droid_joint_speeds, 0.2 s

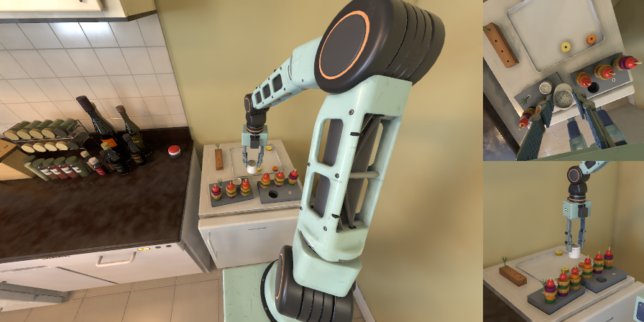R joints 21 25 29 108 -15 51 24, 490 18 195, 1 0 -100, -15 -99 0, 45. Torso joints 430. Base. Camera 0 126 718, 69 -8 -72, -12 -99 0

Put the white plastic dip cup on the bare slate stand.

[0.53, -0.38, 0.01, 0.41, 0.24, -0.10, -0.62, 0.75, 0.000, 0.000, 0.000, 0.00]
